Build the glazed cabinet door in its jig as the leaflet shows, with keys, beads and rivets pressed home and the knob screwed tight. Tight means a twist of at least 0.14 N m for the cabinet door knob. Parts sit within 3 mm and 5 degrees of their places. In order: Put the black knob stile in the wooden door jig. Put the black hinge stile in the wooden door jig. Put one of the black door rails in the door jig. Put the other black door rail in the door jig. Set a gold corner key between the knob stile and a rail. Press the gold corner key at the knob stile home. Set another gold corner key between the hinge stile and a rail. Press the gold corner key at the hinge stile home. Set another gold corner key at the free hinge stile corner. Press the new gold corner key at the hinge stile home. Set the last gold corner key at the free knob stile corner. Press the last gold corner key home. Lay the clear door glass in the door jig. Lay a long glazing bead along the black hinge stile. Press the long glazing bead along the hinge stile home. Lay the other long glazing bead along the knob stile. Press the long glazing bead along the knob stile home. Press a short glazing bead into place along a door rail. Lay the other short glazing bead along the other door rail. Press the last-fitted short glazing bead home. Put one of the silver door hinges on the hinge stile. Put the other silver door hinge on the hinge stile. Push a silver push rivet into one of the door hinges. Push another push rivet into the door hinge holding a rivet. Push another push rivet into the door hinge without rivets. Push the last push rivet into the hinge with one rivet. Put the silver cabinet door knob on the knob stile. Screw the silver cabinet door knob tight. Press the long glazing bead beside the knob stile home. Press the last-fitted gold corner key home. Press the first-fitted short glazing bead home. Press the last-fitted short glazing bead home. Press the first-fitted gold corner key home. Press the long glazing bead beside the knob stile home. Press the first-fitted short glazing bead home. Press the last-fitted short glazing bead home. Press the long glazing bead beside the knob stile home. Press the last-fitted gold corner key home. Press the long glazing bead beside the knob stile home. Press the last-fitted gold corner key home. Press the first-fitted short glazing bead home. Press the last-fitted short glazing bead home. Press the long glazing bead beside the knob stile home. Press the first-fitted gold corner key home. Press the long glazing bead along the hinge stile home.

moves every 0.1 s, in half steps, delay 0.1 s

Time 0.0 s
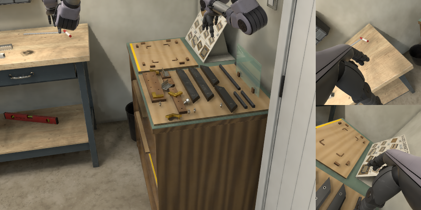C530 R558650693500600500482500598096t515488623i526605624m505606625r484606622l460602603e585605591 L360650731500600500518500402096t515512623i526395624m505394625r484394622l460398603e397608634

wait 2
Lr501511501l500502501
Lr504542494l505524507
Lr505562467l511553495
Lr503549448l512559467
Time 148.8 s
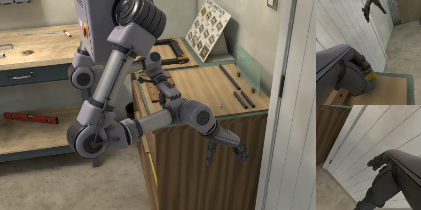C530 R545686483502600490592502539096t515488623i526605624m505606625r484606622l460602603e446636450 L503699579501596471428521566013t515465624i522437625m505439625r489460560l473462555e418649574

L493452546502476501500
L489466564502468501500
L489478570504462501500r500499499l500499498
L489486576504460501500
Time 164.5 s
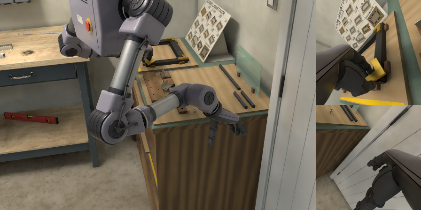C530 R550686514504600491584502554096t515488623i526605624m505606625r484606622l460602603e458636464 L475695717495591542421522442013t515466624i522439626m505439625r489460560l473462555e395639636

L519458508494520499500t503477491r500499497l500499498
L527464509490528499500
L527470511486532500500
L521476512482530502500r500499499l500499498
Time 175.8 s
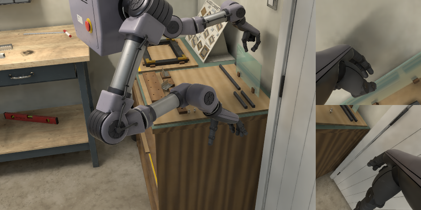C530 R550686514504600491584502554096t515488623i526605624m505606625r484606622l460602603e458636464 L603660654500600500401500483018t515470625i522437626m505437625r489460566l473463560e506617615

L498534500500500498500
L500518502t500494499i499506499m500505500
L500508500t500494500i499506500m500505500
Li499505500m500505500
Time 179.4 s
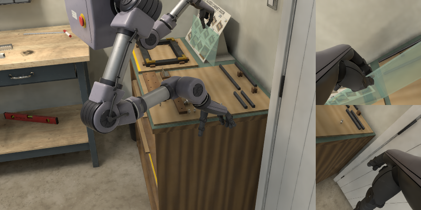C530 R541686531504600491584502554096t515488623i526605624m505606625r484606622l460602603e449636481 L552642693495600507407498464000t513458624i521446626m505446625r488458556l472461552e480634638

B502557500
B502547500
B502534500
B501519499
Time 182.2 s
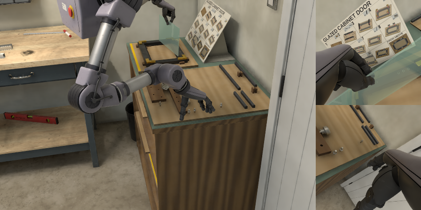C530 R527686556504600491584502554096t515488623i526605624m505606625r484606622l460602603e436636506 L510659765500600500406500466000t515458624i521446626m505446625r488457556l472460551e432632702

L500494500
hold
L500496500500502498500t508461477i498525487m500519488
L500498500499508494500
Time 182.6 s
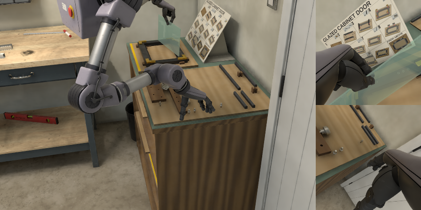C530 R527686556504600491584502554096t515488623i526605624m505606625r484606622l460602603e436636506 L510659765500600500406500466000t516458624i521445626m505446625r488457556l472460551e432632702

L500502500499514492500
L500506500497512492500
L500510502497508494500
L500512502
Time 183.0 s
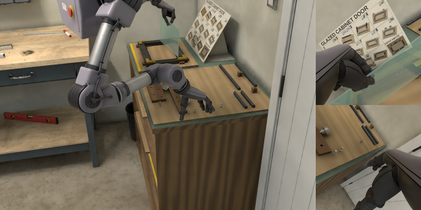C530 R527686556504600491584502554096t515488623i526605624m505606625r484606622l460602603e436636506 L510660764504600499404504473000t515458624i521446626m505446625r488457556l472460551e430631703

L500512500500502500500
L500506500
L500500500
hold
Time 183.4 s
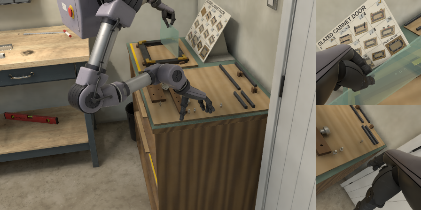C530 R527686556504600491584502554096t515488623i526605624m505606625r484606622l460602603e436636506 L510663764505600498403505475000t515458624i521446626m505446625r488457556l472460551e430632703

hold
L496500500503508490500t507461477m500518488
L488504499504516481500
L480510498507518475500
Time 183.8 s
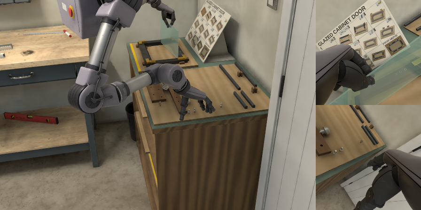C530 R528686556504600491584502554096t515488623i526605624m505606625r484606622l460602603e436636506 L510663764508600499403507477000t515458624i521445626m505447625r488457556l472460551e428632703

L478510498507518471500
L473512497507514469500
L469512495506510467500
L467516494506504467500
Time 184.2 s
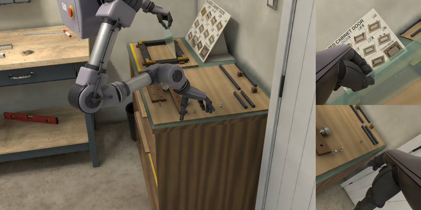C530 R527686556504600491584502554096t515488623i526605624m505606625r484606622l460602603e436636506 L506665764526597502404526490000t515458624i521446626m505446625r488457556l472460551e413632705

L465520494504500467500
L471520493503500472500
L479516494502500480500
L490508497
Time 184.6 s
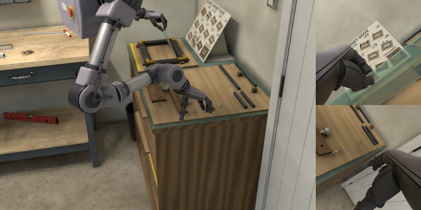C530 R527686556504600491584502554096t515488623i526605624m505606625r484606622l460602603e436636506 L500668763547588505412547493000t515458624i521446626m505446625r488457556l472460551e398630705

L496504498502500496500
hold
L500500500500500500500
L500498500500500500500
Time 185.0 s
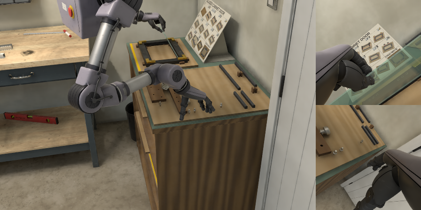C530 R527686556504600491584502554096t515488623i526605624m505606625r484606622l460602603e436636506 L499669763551586506415551493000t515458624i521446626m505447625r488457556l472460551e395629705

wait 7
Lt506463479i498524488m500517490
L500500500t503481492i499512495m500508495
Lt501500500i500499500m500501500
Lt500501500m500499500
hold
Lt500499499i500499499m500499499
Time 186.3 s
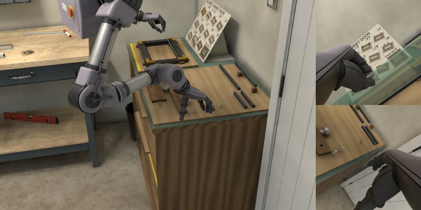C530 R527686556504600491584502554096t515488623i526605624m505606625r484606622l460602603e436636506 L499669762551586506415552493002t515461625i521444626m505446625r488457556l472460551e395629705

Lt500499499i500498500m500498500
Lt500503499i500495500m500495500r500501501l500500501
Lt500508499i501493500m500491501r500502505l500501504
Lt501511499i501492500m500489501r500501505l501503505
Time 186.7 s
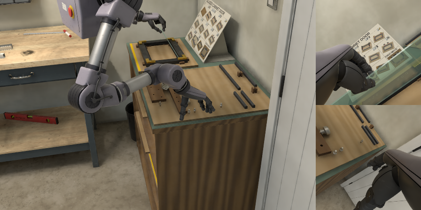C530 R527686556504600491584502554096t515488623i526605624m505606625r484606622l460602603e436636506 L499669762551586506415552493007t515464625i521442626m505443625r488457556l472460551e395629705

Lt501513499i501491500m500488501r500501505l501502506
Lt501514499i501490500m500489500r500501505
Lt500512499i501491500m500491500r500501504l500500503
Lt500507499m500496500r500501503
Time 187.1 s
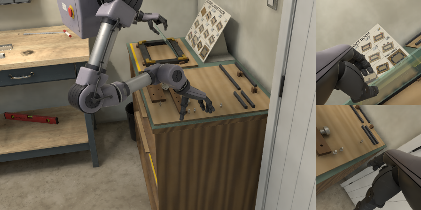C530 R527686556504600491584502554096t515488623i526605624m505606625r484606622l460602603e436636506 L499669762551586506415552493037t516482624i522431626m505429626r489459563l473462558e395629705

Lt499501499i500498500m500499500l500500501
Lt499497500m500501500r500500501
Lt499495500
L500502500497494506500t499493501
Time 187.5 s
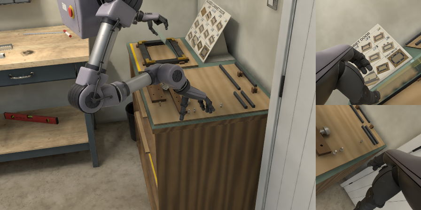C530 R527686556504600491584502554096t515488623i526605624m505606625r484606622l460602603e436636506 L499669762551586506415552493049t515489623i523425626m505425626r489460566l473462559e395629705

L498504500494486515500t499492501
L490514497494484519500t499493501
L475526495498490518500t500493500
L467536494500496514500
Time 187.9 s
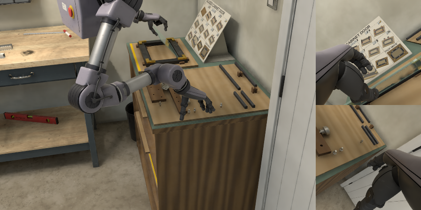C530 R527686556504600491584502554096t515488623i526605624m505606625r484606622l460602603e436636506 L497671762542590507411543484043t514483624i523425626m505425626r489460566l473462559e395631703

L465540494499500510500t501495500
L467546494499500508500
L471546495499500506500
L475546495498500504500t501497499
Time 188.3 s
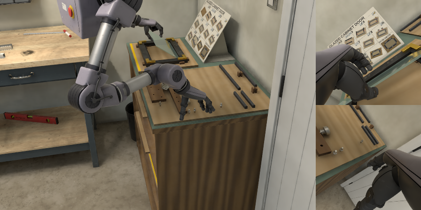C530 R527686556504600491584502554096t515488623i526605624m505606625r484606622l460602603e436636506 L490680761535593507408536484040t514480625i523425626m505425626r489460566l473462559e391632702

L479544496
L484544498
L486542498
L490534497t501497500
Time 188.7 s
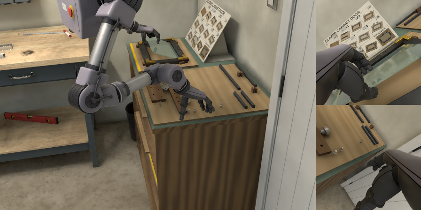C530 R527686556504600491584502554096t515488623i526605624m505606625r484606622l460602603e436636506 L485690760534594506408535484040t515480624i523425626m505425626r489460566l473462559e391633700

L492526499
L490516499
L490508499
L488500499t501498500
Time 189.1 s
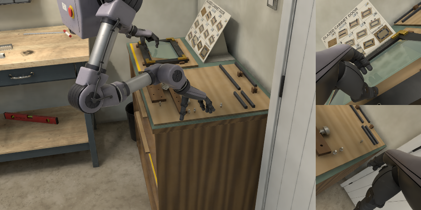C530 R527686556504600491584502554096t515488623i526605624m505606625r484606622l460602603e436636506 L483695760534594506408535483040t515480624i523425626m505425626r489460566l473462559e391634699

L488498497
L488498497
L488500497t500499500
L492500499
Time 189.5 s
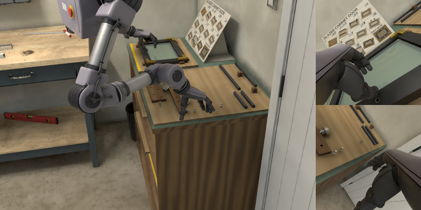C530 R527686556504600491584502554096t515488623i526605624m505606625r484606622l460602603e436636506 L481694759534594506408535484039t516479624i523425626m505425626r489460566l473462559e388633699

Lt499502500
hold
hold
L500498500
L500484500
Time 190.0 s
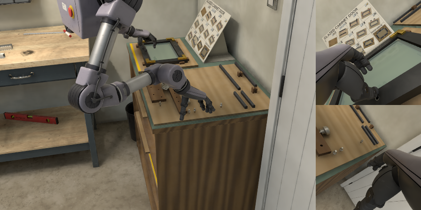C530 R527686556504600491584502554096t515488623i526605624m505606625r484606622l460602603e436636506 L480694759534594506408535484040t515480624i523425626m505425626r489460566l473462559e387632699

L500466500
L498456500
L498456500
L500464500
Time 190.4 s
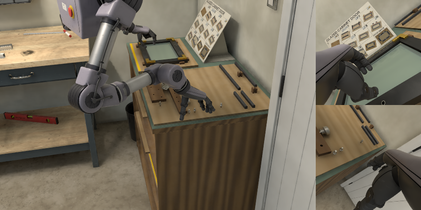C530 R527686556504600491584502554096t515488623i526605624m505606625r484606622l460602603e436636506 L480688759534594506408535484040t515480624i523425626m505425626r489460566l473462559e384630700

L502474500
hold
hold
hold
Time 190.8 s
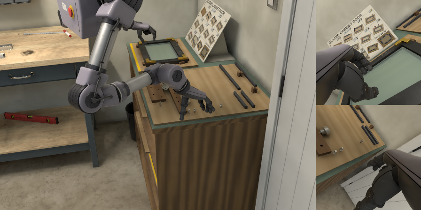C530 R527686556504600491584502554096t515488623i526605624m505606625r484606622l460602603e436636506 L480683759534594506408535484040t515480624i523425626m505425626r489460566l473462559e381627702

L500500500
B500500499
B500500490
B500500477
B500500470
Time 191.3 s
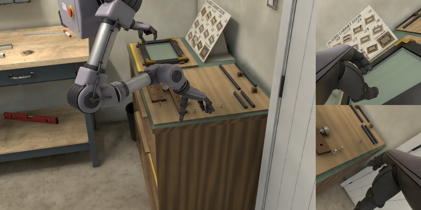C530 R527686554504600491585502553096t515488623i526605624m505606625r484606622l460602603e435636506 L483683758534594505407535485040t515480624i523425626m505425626r489460566l473462559e382627703

B500500477
B500500486
B500500483
B500500474
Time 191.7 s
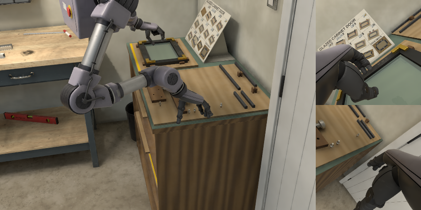C530 R524686548503600491588502547096t515488623i526605624m505606625r484606622l460602603e429636506 L493683755534594503407535491040t515480624i523425626m505425626r489460566l473462559e390627706

B500500472
B500500483
B500500486
B500499479
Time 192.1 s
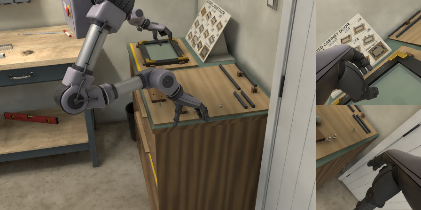C530 R521686543503600491591502542096t515488623i526605624m505606625r484606622l460602603e424636506 L503683751535594501406535496040t515480624i523425626m505425626r489460566l473462559e397627708

B500499470
B500500476
B500500485
B500500484
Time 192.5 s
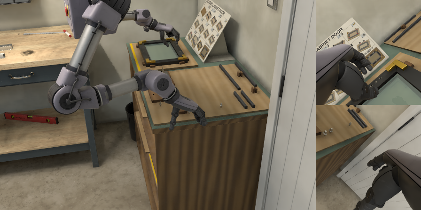C530 R518686537502600490593502536096t515488623i526605624m505606625r484606622l460602603e418636507 L513683745535594499406535503040t515480624i523425626m505425626r489460566l473462559e405627710

B500500475
B500500471
B500500481
B500500487
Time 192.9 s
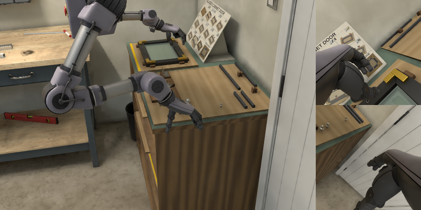C530 R514686531501600490596502529096t515488623i526605624m505606625r484606622l460602603e413636508 L523683740535594497407535509040t515480624i523425626m505425626r489460566l473462559e412627711

B500500481
B500500472
B500500474
hold
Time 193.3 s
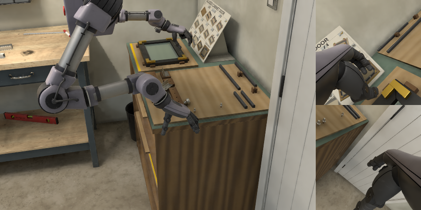C530 R510686526501600490597502524096t515488623i526605624m505606625r484606622l460602603e408636509 L532683734534594495407535515040t515480624i523425626m505425626r489460566l473462559e419627712

hold
hold
hold
hold
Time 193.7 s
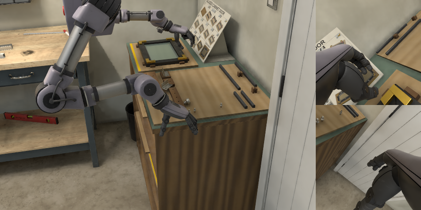C530 R509686526501600490597502523096t515488623i526605624m505606625r484606622l460602603e406636509 L533683733534594494408535516040t515480624i523425626m505425626r489460566l473462559e422627713

hold
L517498480502496504500t500497500i500504500m500503500
L535496458501494506500t500495500i499506500m500505500
L554496433500490509500i499506500m500505500
L565496424502488513500t500496500i499506500m500506500
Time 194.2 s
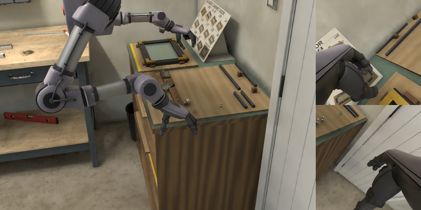C530 R509686526501600490597502522096t515488623i526605624m505606625r484606622l460602603e406636510 L537683729532595495406533514035t515478624i523429626m505428626r489460566l473462559e424631709

L573496417503486514500t500496500m500505500
L574498415503486514500t500496500
L574502415503486514500t500496499i500503499m500502499
L570508416501486515500t501488497i499506498m500506498r500500498l500500498
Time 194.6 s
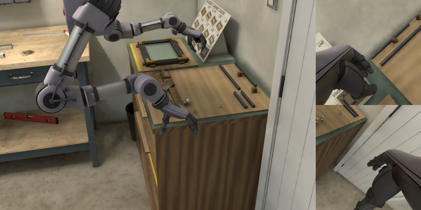C530 R510686526501599490597502522096t515488623i526605624m505606625r484606622l460602603e406637510 L550683713524597498403524505024t515473624i522435626m505434626r489460566l473462559e439645690

L572512416501486515500t500499500i500499500m500501500r500500499l500500501
L572516416500486513500m500499501r500500501l500500501
L571520418500486513500i500497501r500500501
L569524419500486513500
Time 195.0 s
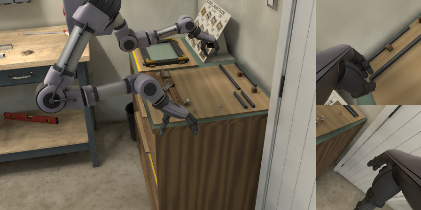C530 R510686526501599490597502522096t515488623i526605624m505606625r484606622l460602603e406637510 L564685696514599500401514496018t515469624i522436625m505436625r489460565l473462559e459649668

L569526419502488513500
L567530423502488513500
L557534434499490512500
L542534450500492509500t500501500
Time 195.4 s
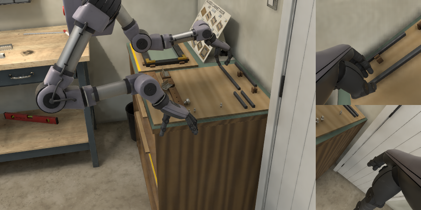C530 R509686525501599490597502522096t515488623i526605624m505606625r484606622l460602603e406636510 L578690680504600500401504486020t515471624i522435625m505436625r489460566l473462560e476644652

L523532473
L509530487501498502500
hold
L498506501
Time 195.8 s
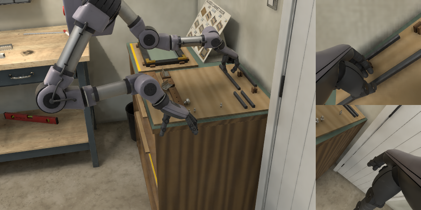C530 R509686525501600490597502523096t515488623i526605624m505606625r484606622l460602603e406636510 L584697673500600500401500483021t515471624i522435625m505436625r489460566l473462560e483639648

hold
hold
L501514502499500498500
L504526503t500499500i500502500m500502500
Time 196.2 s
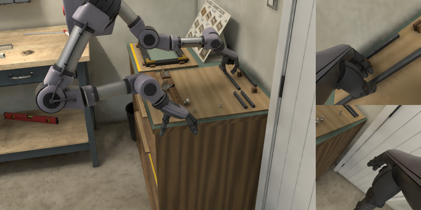C530 R509686526501600490597502523096t515488623i526605624m505606625r484606622l460602603e406636509 L584698673500600500402500483021t515471624i522435625m505436625r489460566l473462560e483639648

L502528504t500496500i499506500m500505500
L501520502m500505500
L500512500t500496501i499506500m500506500
Lt500497501i499506500m500506500
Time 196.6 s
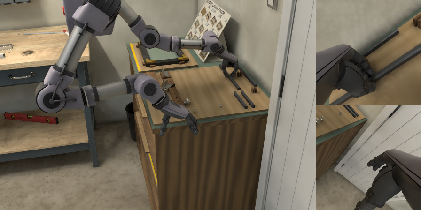C530 R509686526501600490597502523096t515488623i526605624m505606625r484606622l460602603e406636509 L584703673500600500402500483014t515468624i522440626m505440626r489460566l473462560e484638649

Lt500495500i499506500m500506500
Lt500496499i500502499m500502499
Lt501488496i500505497m500504497r500500499l500500499
Lt502481493i499509496m500507495r500500497l500500497
